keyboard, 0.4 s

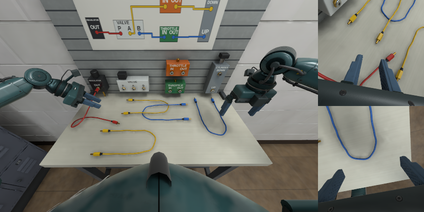R 318 323 289, 0 100 0, 100 0 0, 110. L -299 355 378, 61 76 22, 36 -2 -93, 34. Base. Head 0 45. Camera 455, 0 70 71, 100 0 0

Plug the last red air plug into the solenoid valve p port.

L> d18 f12 s22 e16
